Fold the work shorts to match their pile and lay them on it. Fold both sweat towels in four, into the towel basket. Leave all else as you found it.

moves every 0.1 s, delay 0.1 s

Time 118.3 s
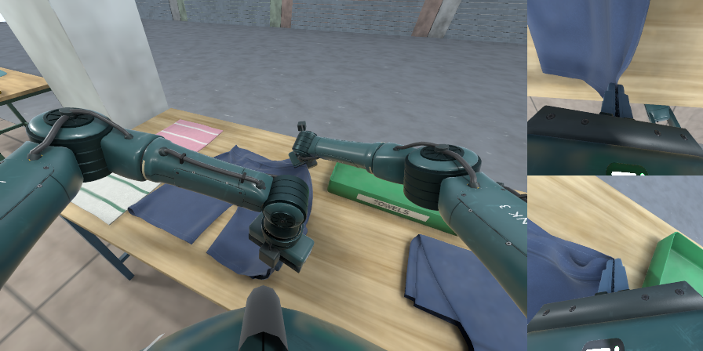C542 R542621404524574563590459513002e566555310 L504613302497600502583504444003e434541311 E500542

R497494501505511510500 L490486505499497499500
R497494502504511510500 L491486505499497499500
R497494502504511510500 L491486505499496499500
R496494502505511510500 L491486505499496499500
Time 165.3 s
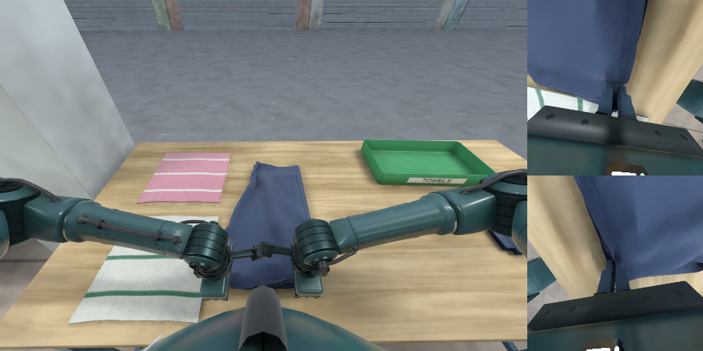C542 R521634303500599510500490599004e593560300 L475634301500599512500512401010e402562297 E500542

R500479519 L500479520
R500480520 L500480522500499501500
R500481521501500499500 L501481522
R500481521 L501481522
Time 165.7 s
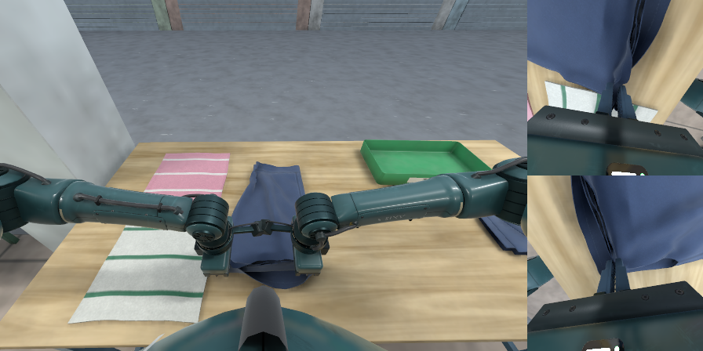C542 R521625311500599511500489599004e593554301 L475625310499599512500512401010e402556299 E500542

R500481521 L500481522
R500481521 L500480522
R500481522 L500481522
R499481521 L500481522
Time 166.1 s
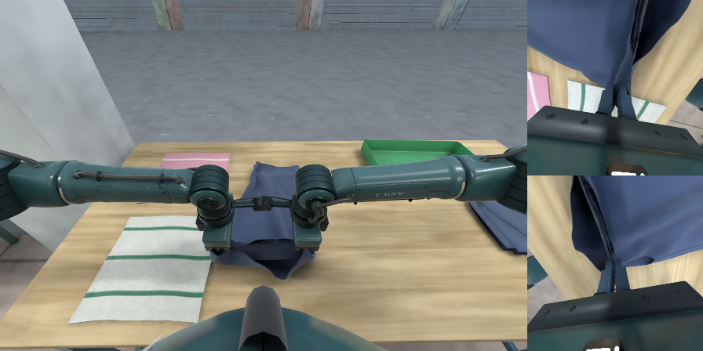C542 R521617320501599511500489599004e593549302 L475617319499599512500512401010e403552300 E500542

R499481521501500500500 L500482521
R500481521 L501480522
R500481521 L501481522e505487504
R500481520 L500481522
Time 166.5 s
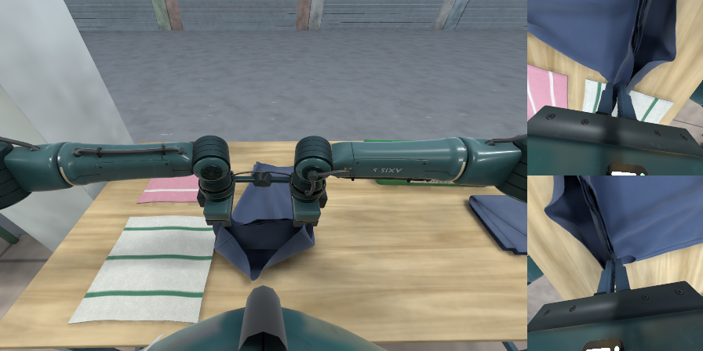C542 R520609329501599512500488599004e592545303 L475609328499599511500511401010e404547301 E500542

R500481521501500500500 L500481522
R500481520 L500481521
R499485517 L500485517
R500489512 L500489512
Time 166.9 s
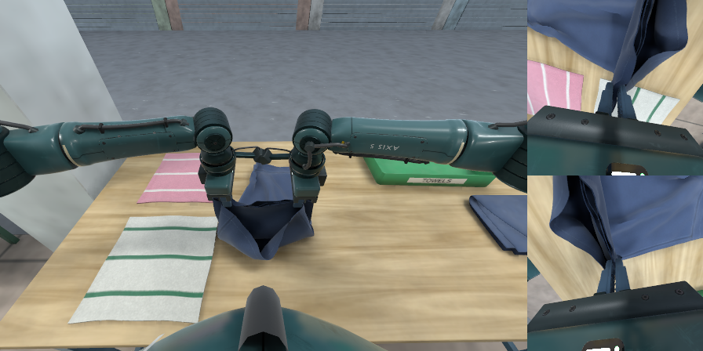C542 R520601337500599512500488599004e590541304 L475601337499599511500511401010e406543303 E500542

R500494506 L500495507
hold
R500500500 L500500500
hold
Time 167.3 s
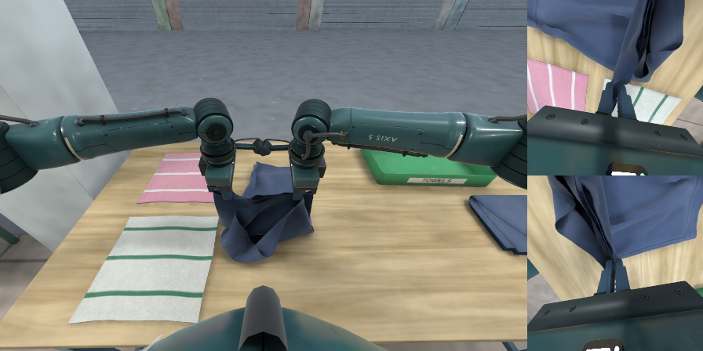C542 R520599339500599512500488599004e589540304 L475599340499599511500511401010e407542304 E500542

hold
hold
hold
hold
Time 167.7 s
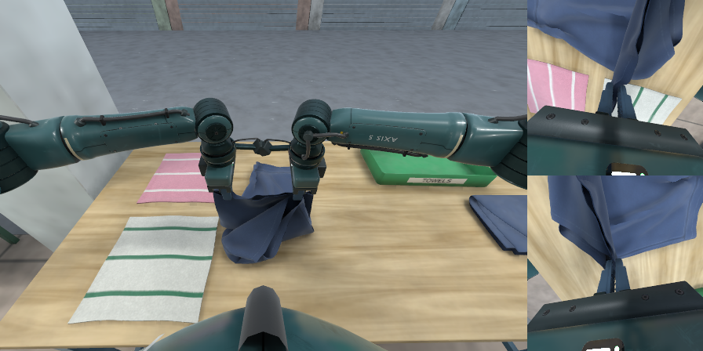C542 R520599339500599512500488599004e589540304 L475599340499599512500512401010e407542303 E500542

hold
hold
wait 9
R500500506 L500500506
R500501513 L500501512501500499500
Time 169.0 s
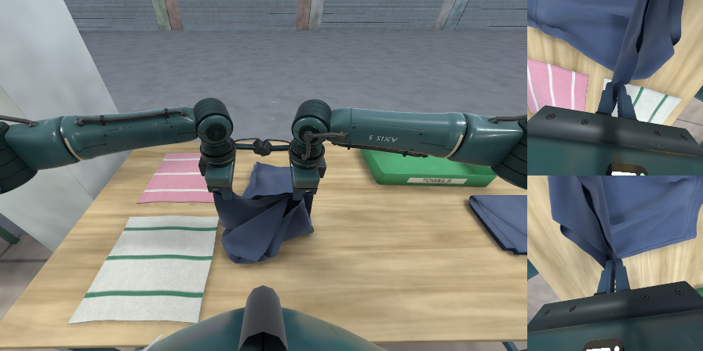C542 R520599340500599512500488599004e589540304 L475599340499599512500512401010e407542304 E500542

R499503520 L501503519
R499505524 L501505523
R500509525 L501509524
R500513524 L501512523501501500500
